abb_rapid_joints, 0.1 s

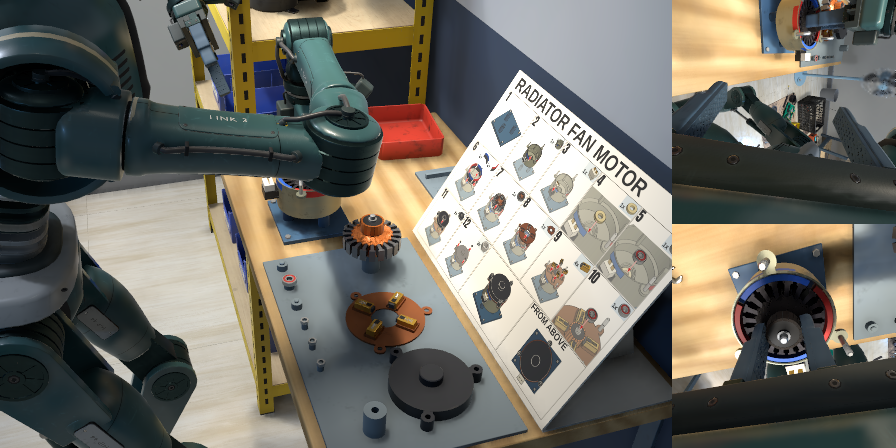R joints 79 11 -86 97 -100 93 -93, 395 31 101, 0 0 -100, -2 -100 0, 33. L joints 128 113 -131 134 -59 64 -172, 290 247 178, 19 -79 -59, -24 -62 75, 110. Torso joints 428. Base. Camera 139 -965 711, 24 78 -57, 96 -29 1
T_ROB_R: MoveAbsJ [79.4,10.7,-86.4,97.2,-100.1,93.0,-93.1], vmax, fine, tool0;
T_ROB_R: g_MoveTo 33.5;
T_ROB_L: MoveAbsJ [127.6,113.4,-130.9,134.1,-59.2,63.7,-172.1], vmax, fine, tool0;
T_ROB_L: g_MoveTo 110.0;
Set_torso [427.8];
Set_base [0.0,0.0,0.0];

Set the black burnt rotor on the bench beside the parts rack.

T_ROB_R: MoveAbsJ [79.8,10.6,-86.1,97.0,-99.8,93.3,-93.2], vmax, fine, tool0;
T_ROB_R: g_MoveTo 16.7;
T_ROB_L: MoveAbsJ [127.5,113.5,-130.9,134.1,-59.2,63.7,-172.1], vmax, fine, tool0;
Set_base [-0.1,0.1,0.0];
